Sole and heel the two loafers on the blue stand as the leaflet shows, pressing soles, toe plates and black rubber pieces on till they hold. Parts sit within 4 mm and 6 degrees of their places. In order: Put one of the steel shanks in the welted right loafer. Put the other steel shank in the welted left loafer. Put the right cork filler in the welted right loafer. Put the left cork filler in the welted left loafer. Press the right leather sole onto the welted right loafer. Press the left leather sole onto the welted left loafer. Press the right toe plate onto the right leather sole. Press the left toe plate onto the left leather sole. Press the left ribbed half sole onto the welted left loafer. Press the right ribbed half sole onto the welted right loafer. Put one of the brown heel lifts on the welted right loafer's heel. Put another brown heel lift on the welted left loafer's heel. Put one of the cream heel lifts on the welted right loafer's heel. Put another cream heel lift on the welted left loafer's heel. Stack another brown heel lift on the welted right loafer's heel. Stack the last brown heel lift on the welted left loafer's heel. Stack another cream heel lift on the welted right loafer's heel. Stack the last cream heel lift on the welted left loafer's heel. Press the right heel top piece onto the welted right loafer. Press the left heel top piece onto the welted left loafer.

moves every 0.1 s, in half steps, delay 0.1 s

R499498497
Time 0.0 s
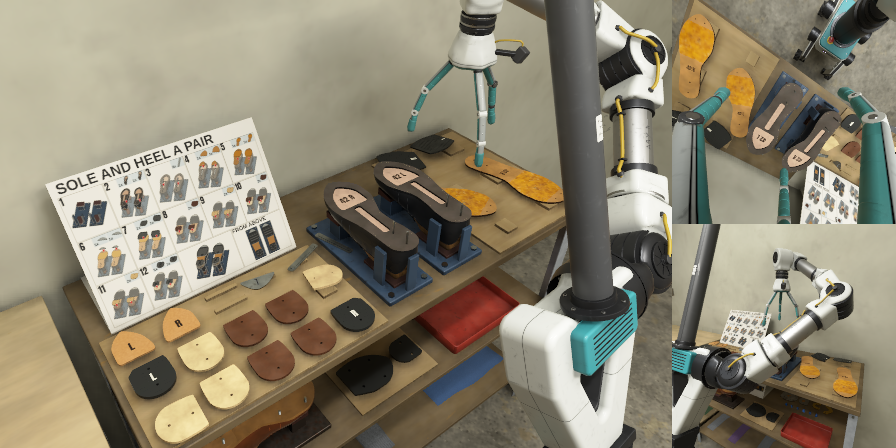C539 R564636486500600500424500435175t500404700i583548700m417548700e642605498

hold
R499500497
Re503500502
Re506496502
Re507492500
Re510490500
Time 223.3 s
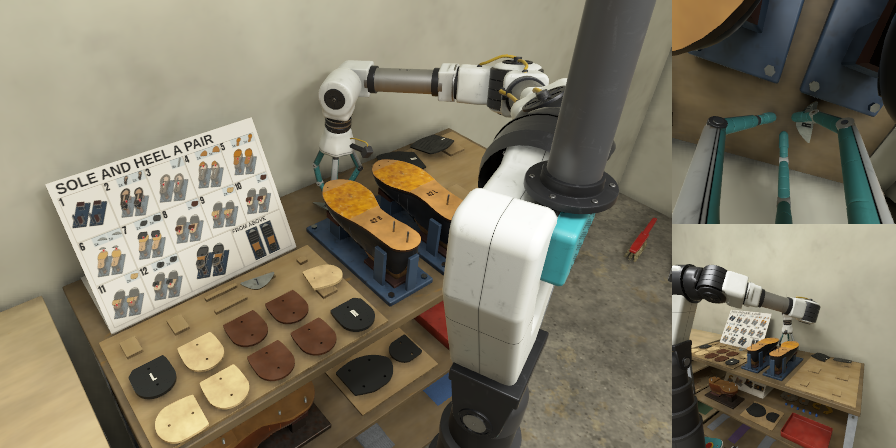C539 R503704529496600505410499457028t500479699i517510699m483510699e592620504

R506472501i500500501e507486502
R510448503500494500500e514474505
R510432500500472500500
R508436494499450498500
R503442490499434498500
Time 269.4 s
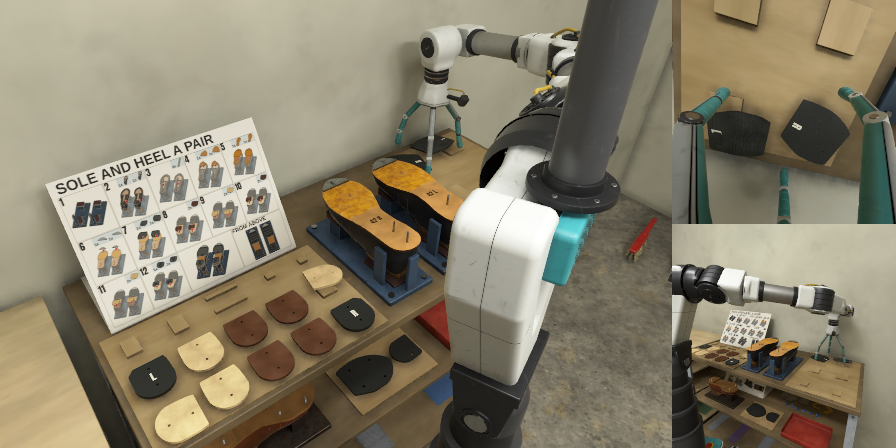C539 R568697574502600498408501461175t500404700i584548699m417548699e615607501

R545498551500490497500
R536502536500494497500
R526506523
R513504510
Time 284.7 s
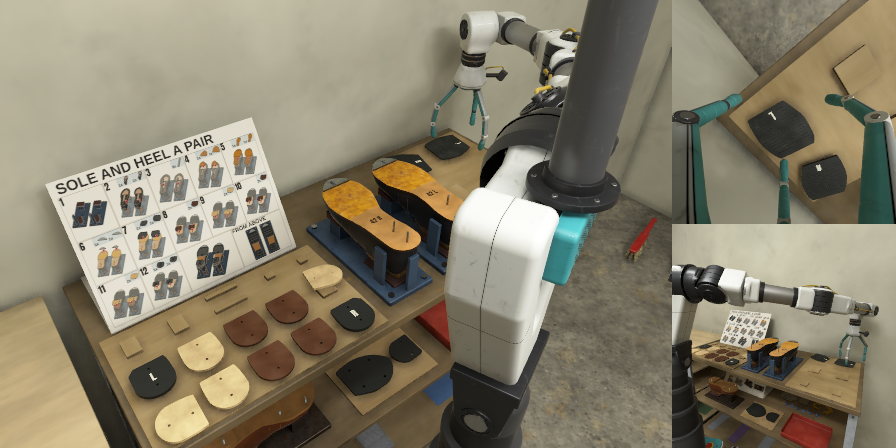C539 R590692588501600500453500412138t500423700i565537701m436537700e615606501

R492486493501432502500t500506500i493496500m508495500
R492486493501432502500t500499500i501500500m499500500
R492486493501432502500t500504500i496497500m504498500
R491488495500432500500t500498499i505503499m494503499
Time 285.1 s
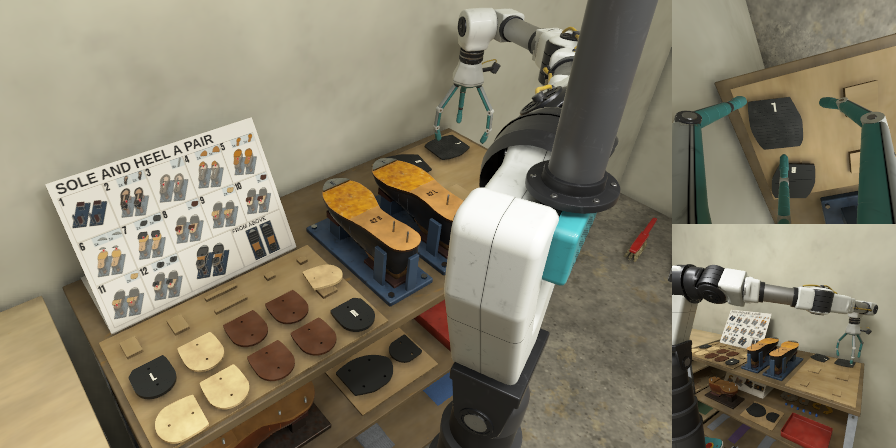C539 R589690587500600500493500400123t500430700i558533701m443533701e615606501

R491486495500432500500
R489486493500432500500
R491486495501432502500
R491484495501434502500
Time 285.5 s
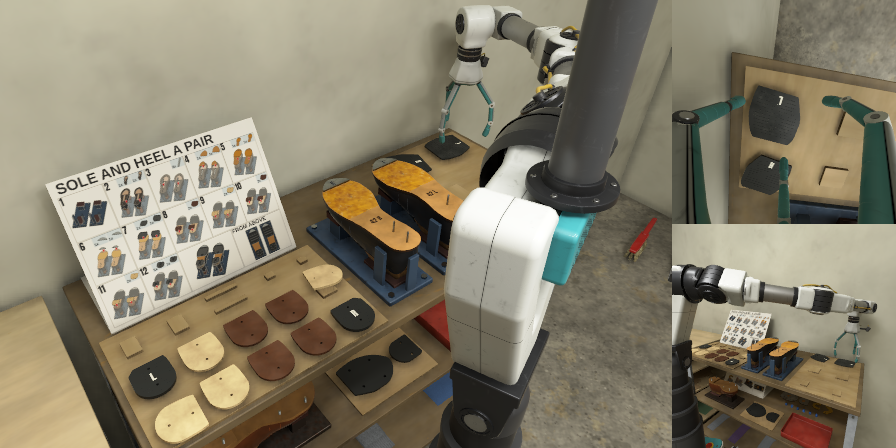C539 R587689587500600500533500406131t500428699i562536700m438536700e614606501

R488486494501436502500
R482490494500450500500
R478494492500466500500
R482496494
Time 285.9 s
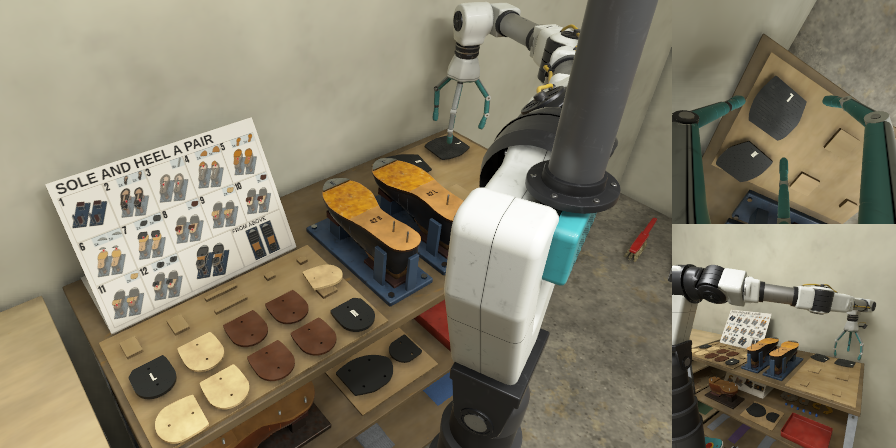C539 R584687587500600500568500426132t500428699i562536700m437536700e613606501

R491496495
R498496494500498500500
hold
hold
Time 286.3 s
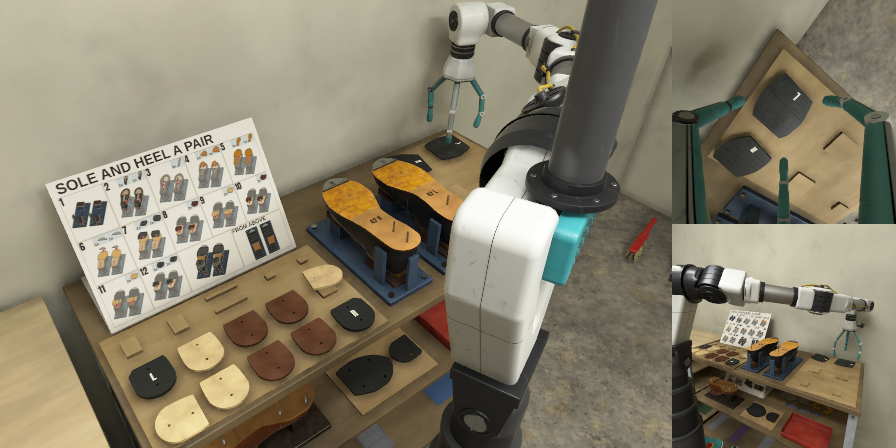C539 R582687587500600500571500430132t500428699i562536700m437536700e613606502

hold
R501520494
R501542494
R501560494
R499562496
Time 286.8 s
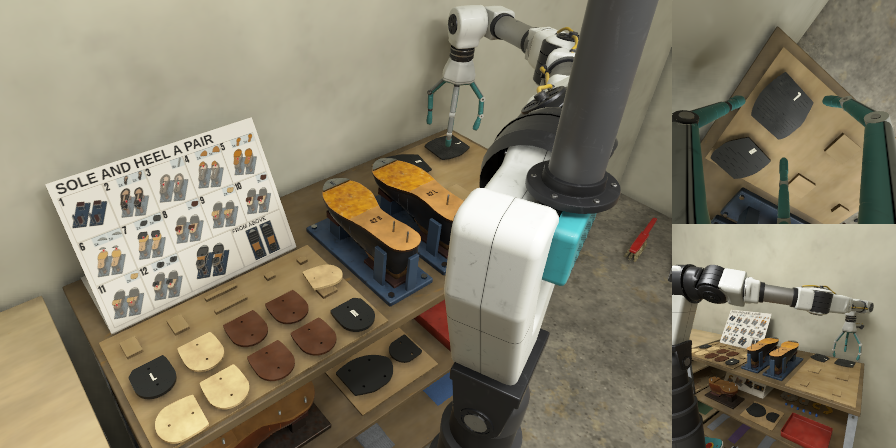C539 R582692587500600499571500430132t500428699i562536700m437536700e612608502

R499554493
R501542494
R501524494
R501510494
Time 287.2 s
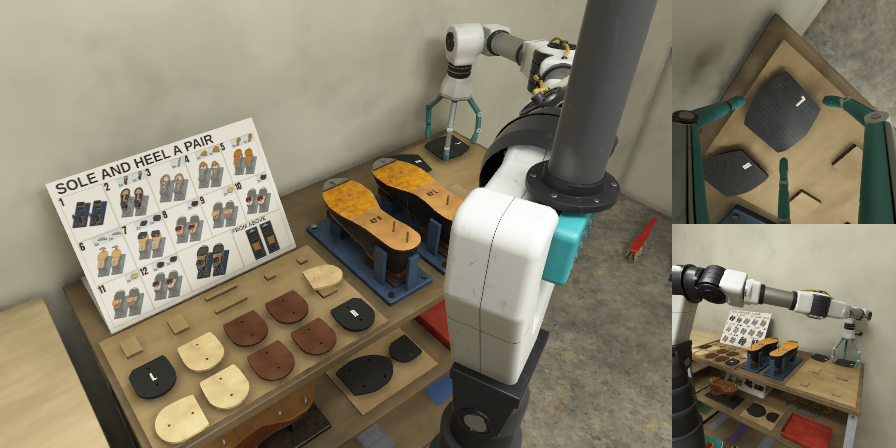C539 R582701587500600499571500430132t500428699i562536700m437536700e610611502

hold
hold
hold
Rt500503500i498499500m502499500
Rt500506500i496498500m504498500
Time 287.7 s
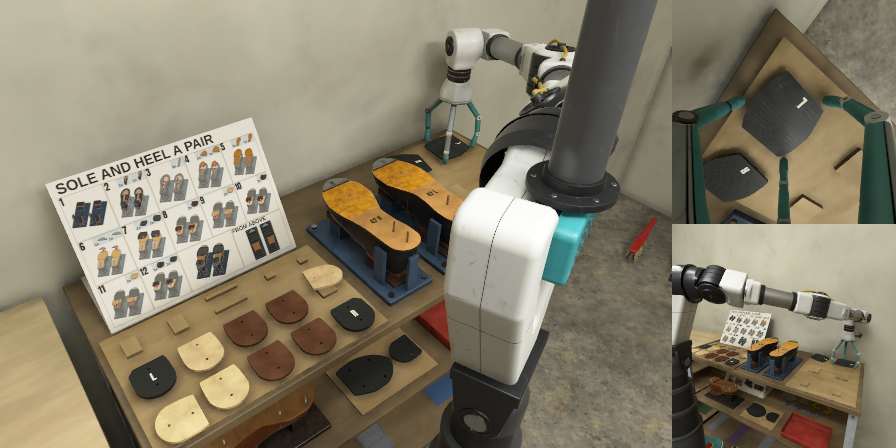C539 R582702587500600499571500430131t500428699i562536700m438536700e610612502

Rt500506500m504498500
Rt500506500i496498500m504498500
Rt500506500i496497500m504498500
Rt500506500i496497500m504498500
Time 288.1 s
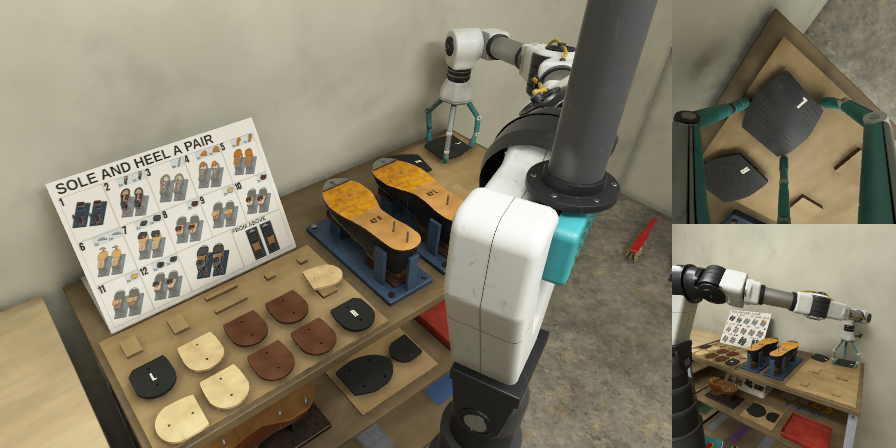C539 R582702587500600499571500430120t500435699i558534700m442533699e610612502

Rt500506500i496497500m504498500
Rt500504500m504497500
Rt500510500i487493500m513492500
Rt500517500i479488500m522487500
Rt500519499i477487499m524486499
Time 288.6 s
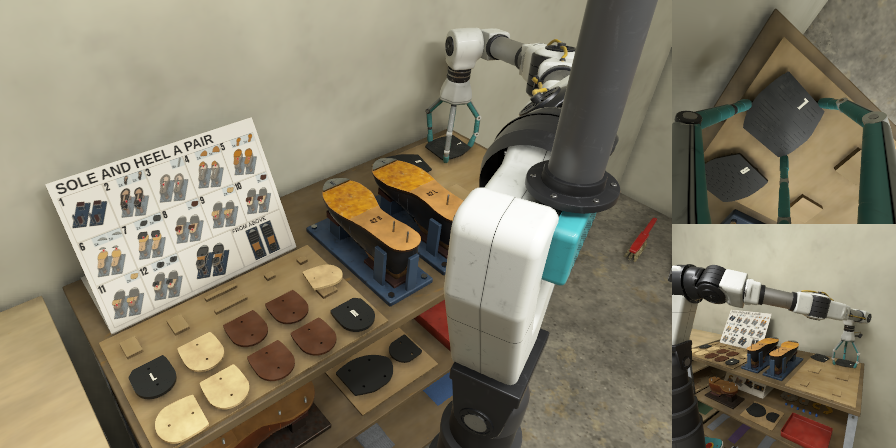C539 R582702587500600499571500430113t500439699i555532699m445533699e610612502

Rm523485499
hold
Ri478486499
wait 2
R496474488
R489452476501504502500
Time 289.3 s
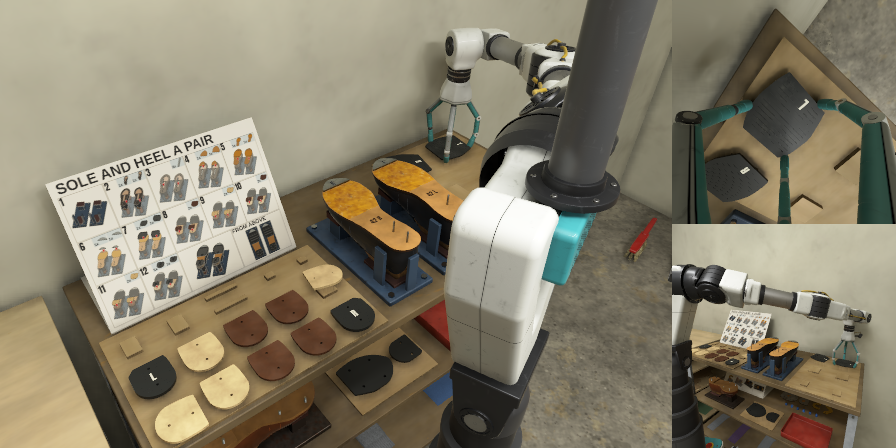C539 R582702586500600499571500430112t500440699i554532699m445533699e610612502

R476434450500518500500
R461428424500532500500
R450428404499546498500
R443430395497554500500
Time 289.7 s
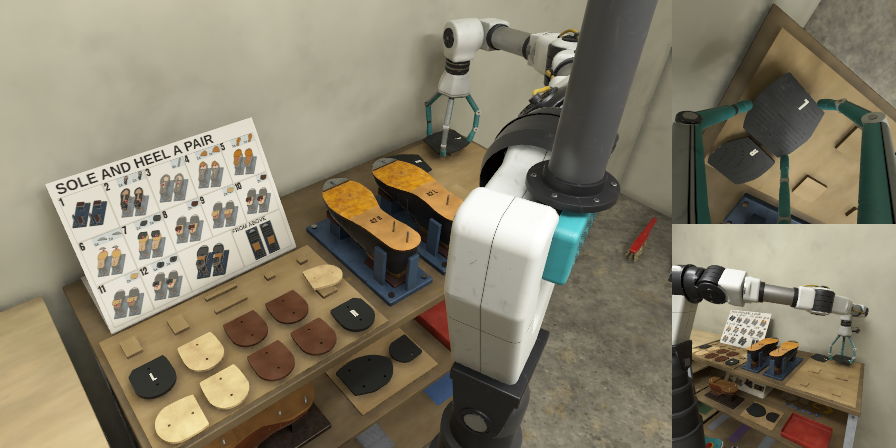C539 R578694580500600500565500424112t500440699i554532700m445533699e618605500

R441432389497560500500t500517500i478487499m522483499
R439434390497566500500
R441434392497568500500
R440436394497570500500
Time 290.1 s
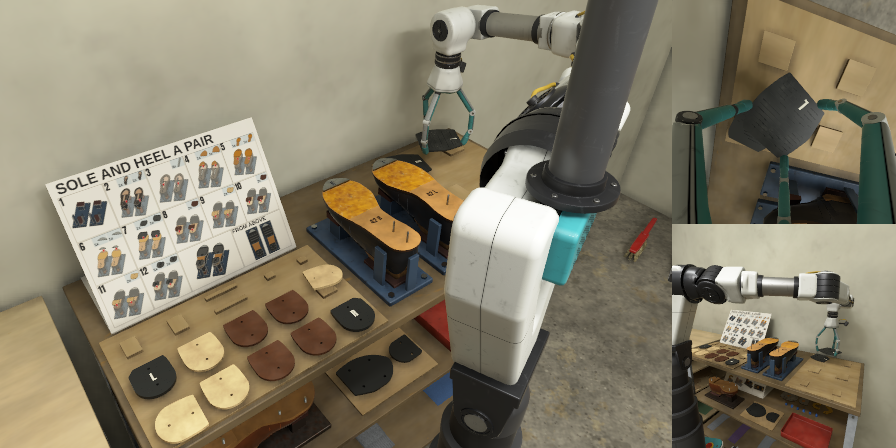C539 R569682562501600500535500406112t500440699i553532700m445532699e627593496

R443436395496570498500
R442438393496570498500e508496497
R441442392498568497500i480487499m523485499
R438448388498566497500
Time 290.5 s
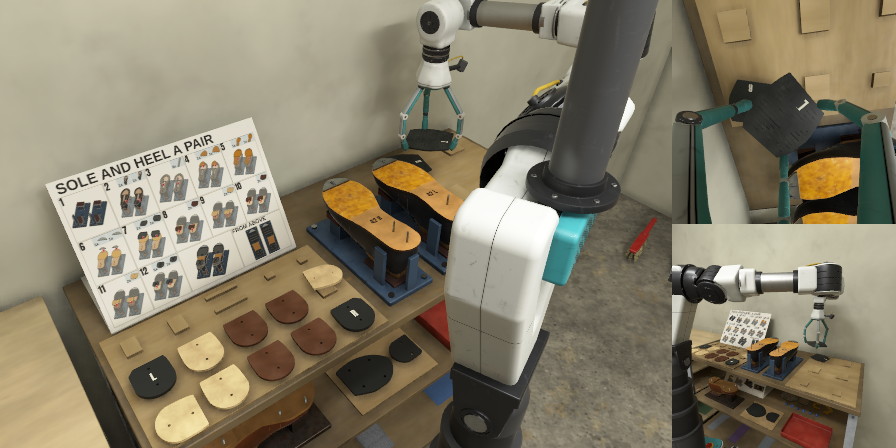C539 R557671542502600498489498401111t500440699i553532700m445532699e631589494

R438462388498562497500
R441478392498556497500
R448498401499546498500
R455516416499534498500
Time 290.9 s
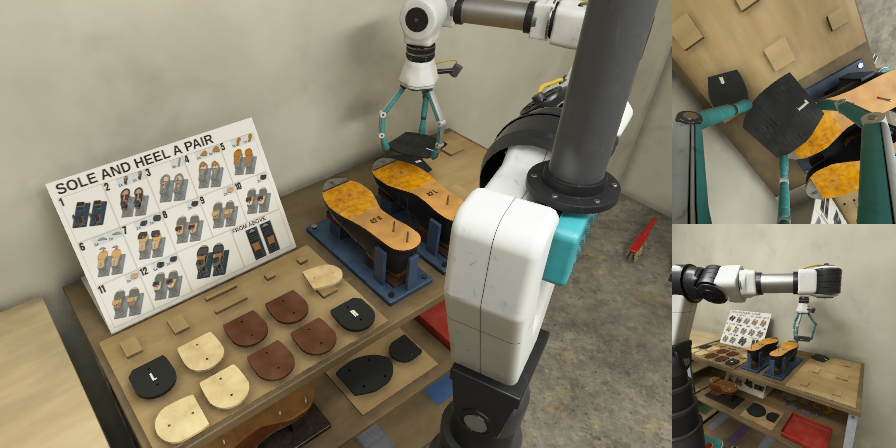C539 R547665523503600497455499411111t500440699i553532700m445532699e628591495

R467526435497522500500
R477528454497512500500
R486520473498506501500
hold
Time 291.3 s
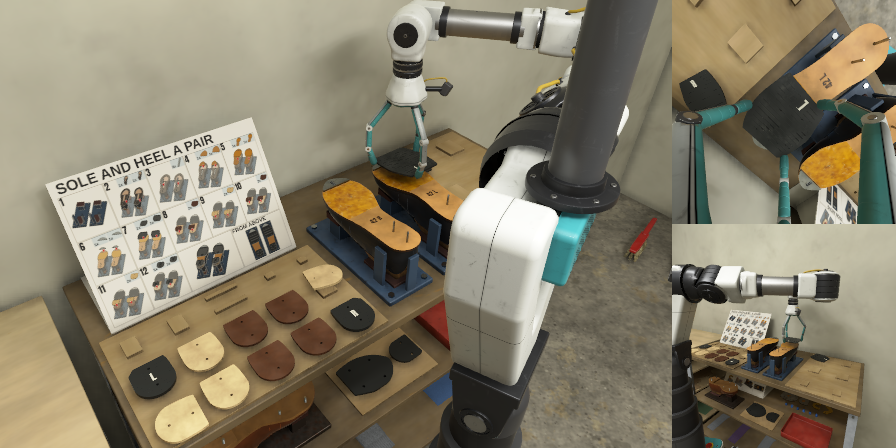C539 R541669513503600496443499418111t500440699i553532699m445532699e626594497

hold
hold
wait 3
R502498499i481486499m522484499
hold
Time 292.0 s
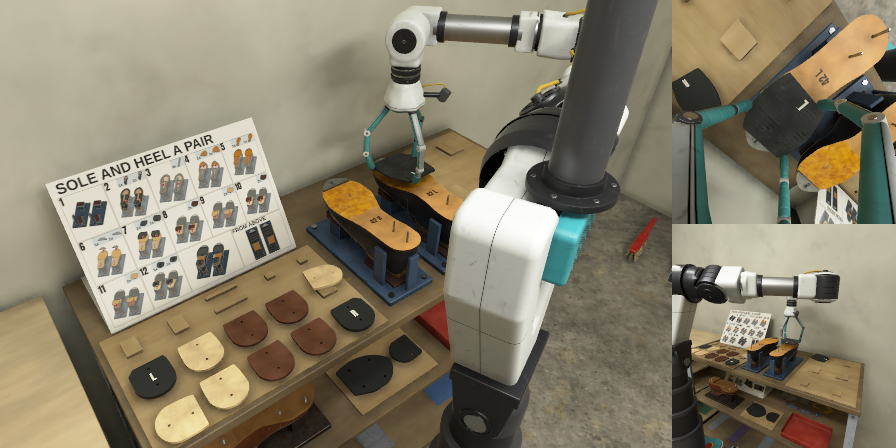C539 R540670512502600496443498418111t500440699i553532699m445532699e626594497

hold
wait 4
R499500496
R501504494
R502508493
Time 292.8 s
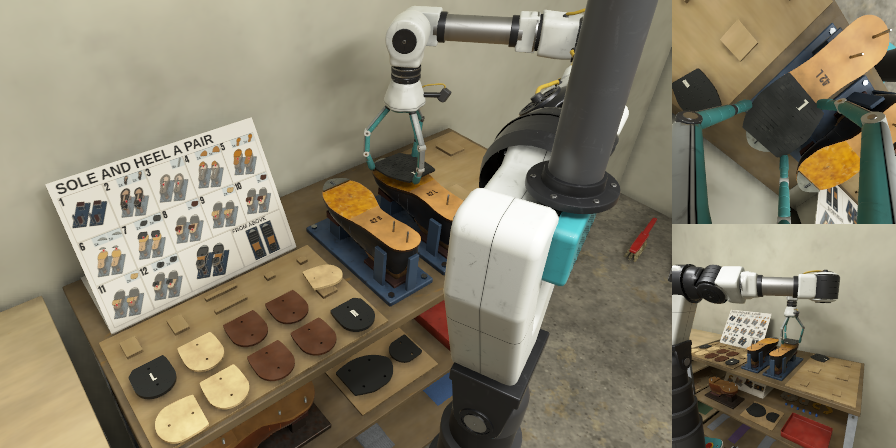C539 R540671512502600496443498418111t500439699i553531699m445532699e626594497

R501510494m522483499
R502510496
R500510497
R500510497
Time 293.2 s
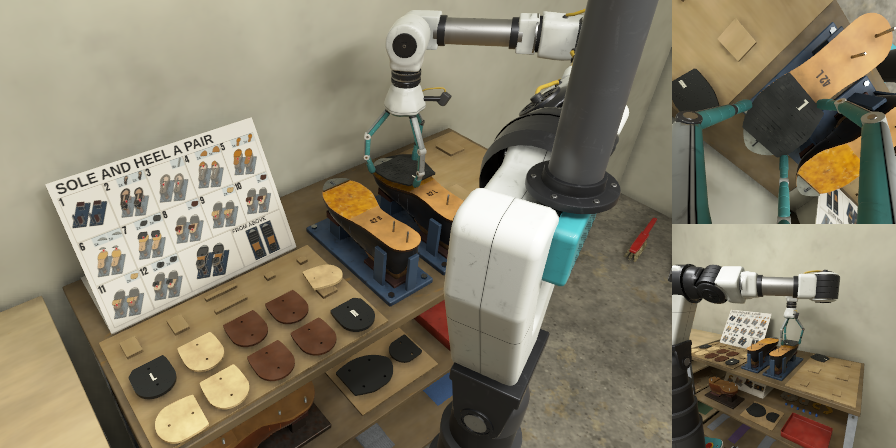C539 R541673512502600496443498418111t500439699i553531699m445532699e626594497

R500510497
R500508497
hold
R500500497
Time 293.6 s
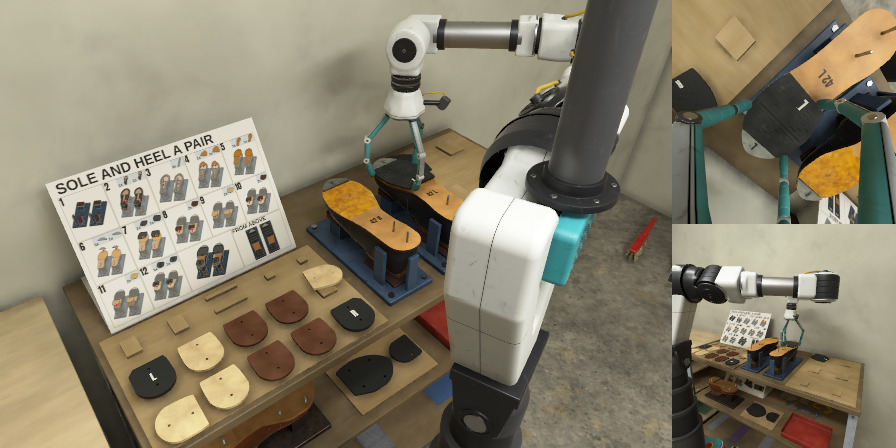C539 R541675512502600496443498418111t500439699i553531699m445532699e626594497

R500498497
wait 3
Rt499518499i482488499m522483499
hold
Rt499513500i487491500m515488500
Rt500504500i496497500m504497500
R500496497t500499500i501500500m499500500
Rt500499500i501501500m499501500
Rt500498500i502501500m499501500
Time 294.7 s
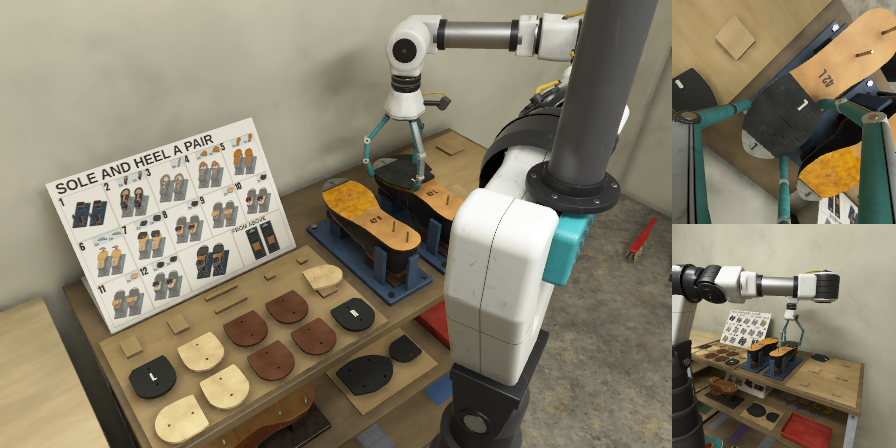C539 R541675512502600496443498418115t500437699i555532699m443533699e626594497

Rt500498500i502501500m498501500
Rt500493500i505503500m495503500
Ri504502500m496502500
Rt500497500m499500500
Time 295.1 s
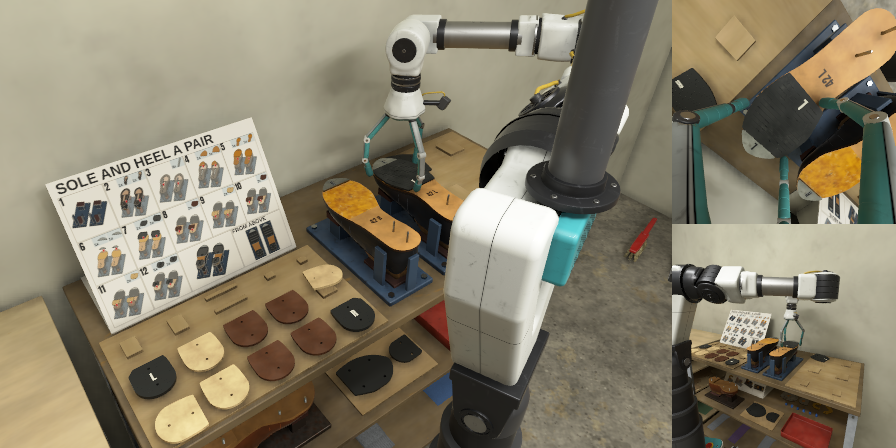C539 R541675512502600496443498418124t500432699i558534699m439535699e626594497

Rm502499500
hold
R500494497
R500490497
R502482496505500503500
R501478494508500504500
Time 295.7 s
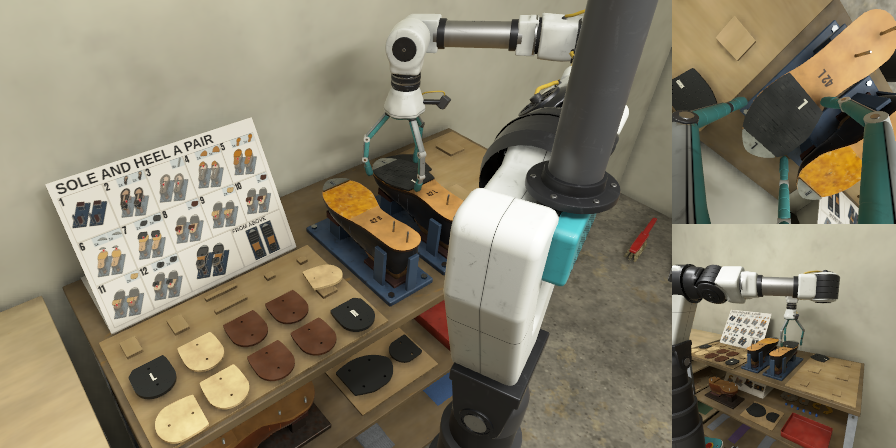C539 R541674512502600497443498418125t500431699i559534699m440534699e626594496

R501482494508500504500
R499488496
R500494497
hold
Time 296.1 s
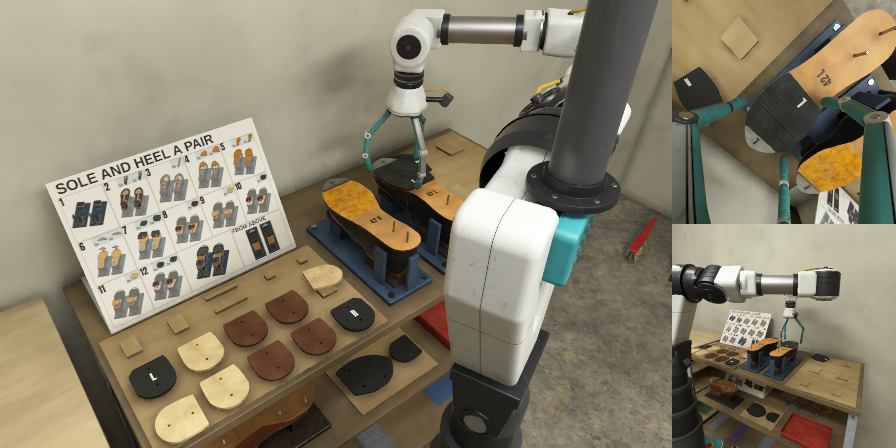C539 R541672512500600500443500418125t500431699i559534699m440534699e628592496

hold
Rt500505500i497498500m504498500
R504498499t500511500i492495500m509495500
R510498500t500514500i489494500m511493500
R510498500t500514500i489494500m511493500
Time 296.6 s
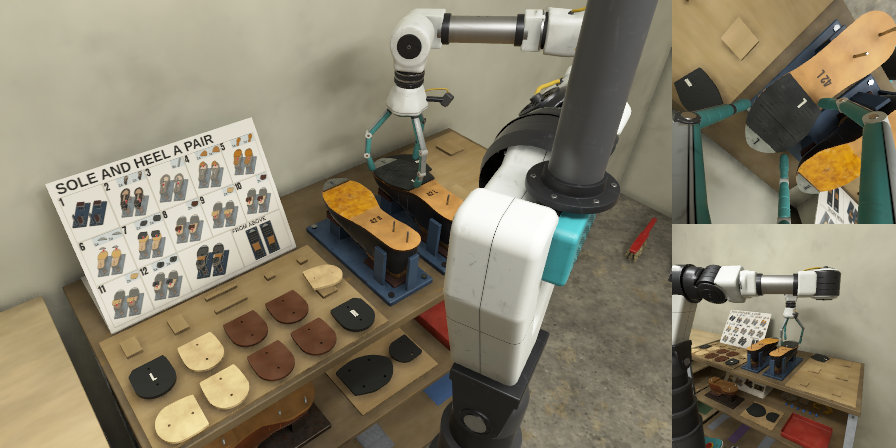C539 R541672512500600500443500418106t500442699i552530699m448530699e628591495

Rt500513500i489494500m511494500
Rt500506500i490494500m511494500
Rt500505500i496497500m505498500
R500498497i496497500m504498500
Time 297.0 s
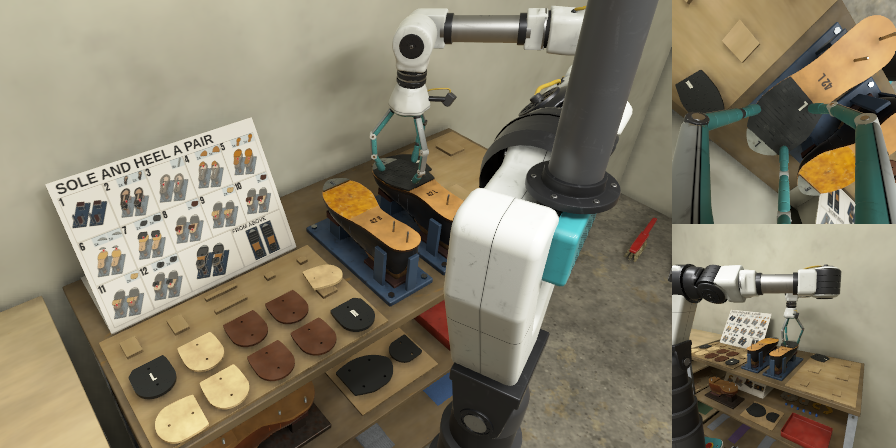C539 R542672512500600500443500418079t500454699i540523699m461523699e629591495

R500502497t500505500i495497500m505497500
R500506497t500500501i499500500m500499500
R500508497t500500501i499500500m500500501
R500508497m499501500
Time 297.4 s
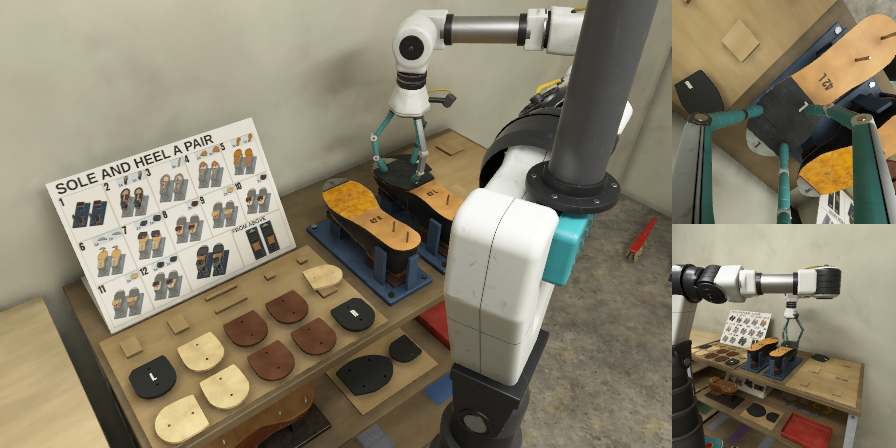C539 R542673512500600500443500418074t500456700i538522699m463521699e629591495

R500508497
R502510496
R502514496
R502512496t500501500
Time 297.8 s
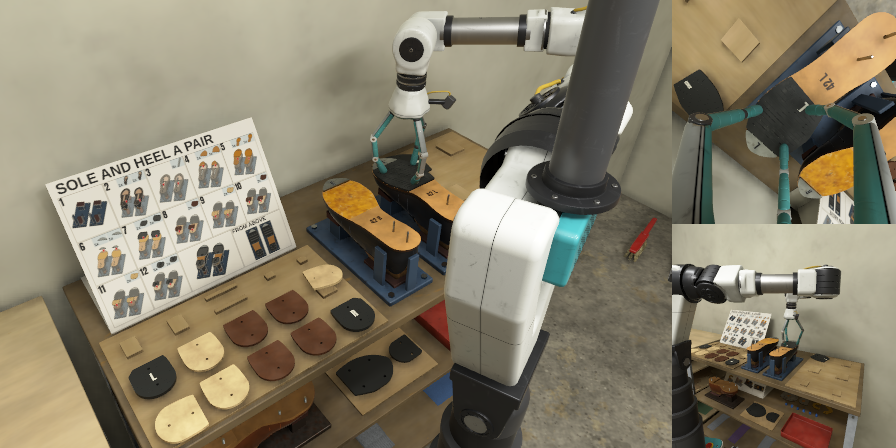C539 R542673512500600500443500418074t500456700i538522699m463521699e629591495

R502506496i500500501m500500501
R500498497500500500500
hold
hold
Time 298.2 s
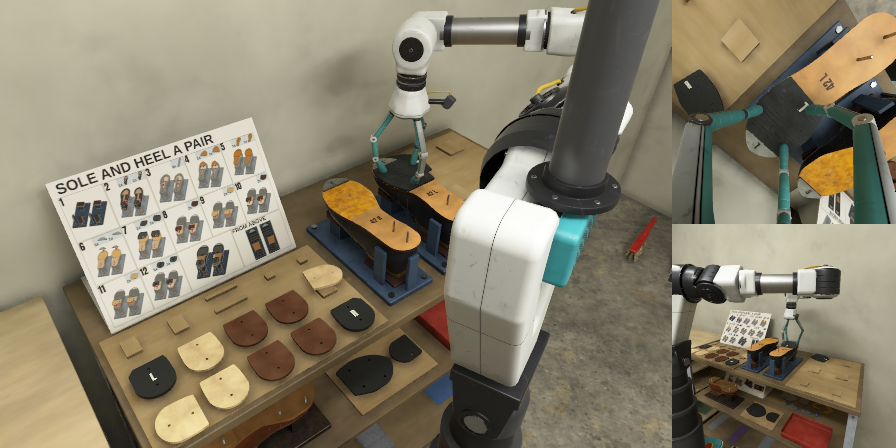C539 R542673512500600500443500418074t500457700i538522699m463521700e629591495

hold
Rm499501500
hold
R501492502t500495500i504502501m495503500
R504474515500496500500t500489500i510506501m488507500
R507464538500482500500t500485500i516509500m486508500
R513468571500462500500t500484500i515508499m486508500
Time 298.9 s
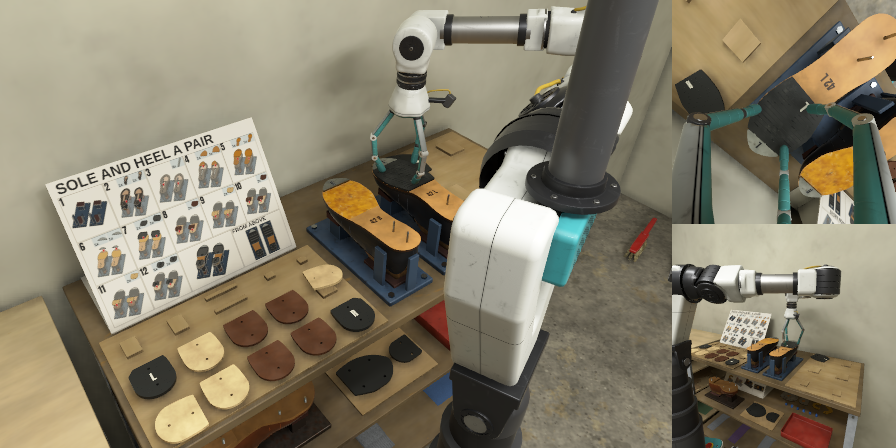C539 R542672513500600500443500418085t500451700i542524700m457525700e629591495

R516482592500446500500t500484500i513508499m487507500
R518492600500436500500
R517496596501430502500
R516496592503428500500
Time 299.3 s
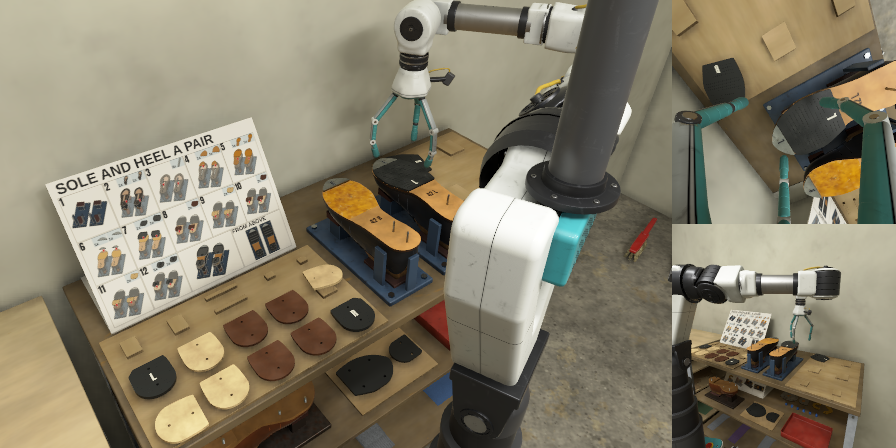C539 R545668530500600499473499404126t500430700i560535700m440535700e627593496

R515500587503428500500i501500500
R515506587502428499500
R515516587502430499500
R515528585503430500500
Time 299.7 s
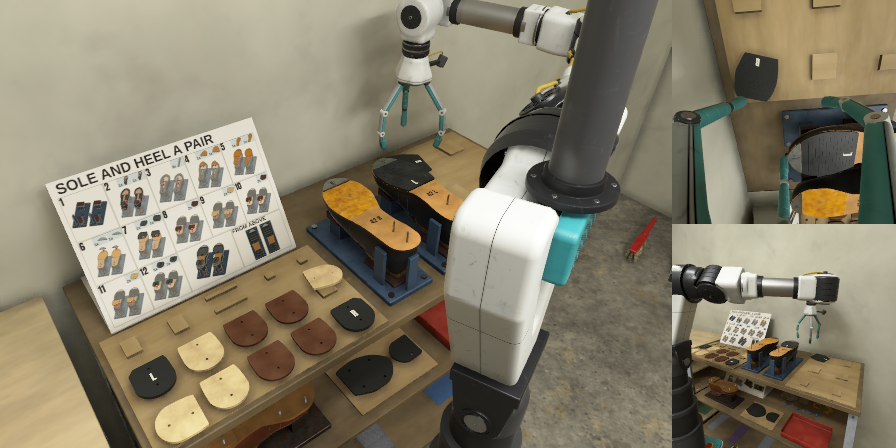C539 R547669544500600499510499401127t500430700i561535700m439535700e624596498

R513544579503430500500
R513562571503434500500
R512572557502446499500
R508572539502464499500
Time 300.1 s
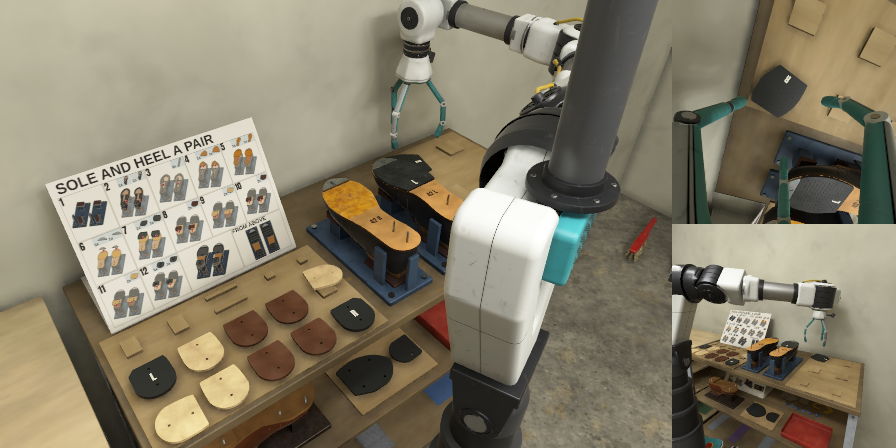C539 R550678560500600499553499416127t500430700i561535700m439535700e616604501

R504558522
R502534509503492500500
hold
hold
